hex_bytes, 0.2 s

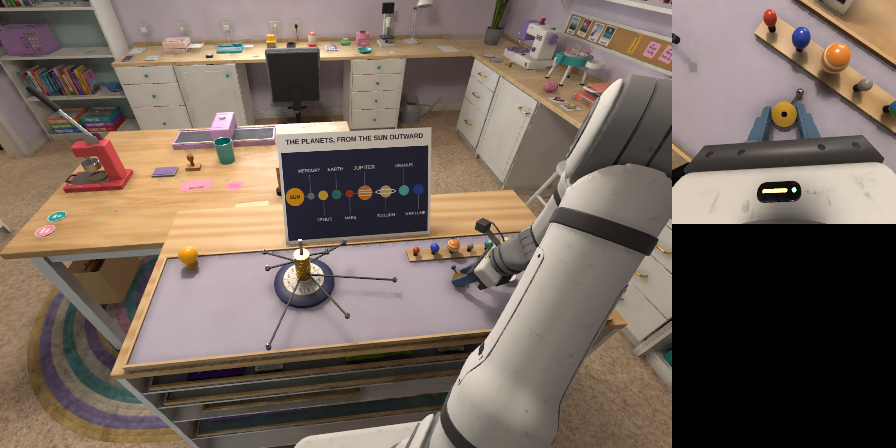R 313 633 498, -36 87 34, 68 0 73, 35. Base. Camera 658, 0 67 74, 100 0 0

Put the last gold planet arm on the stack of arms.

8108027E7800800800FFF800800800
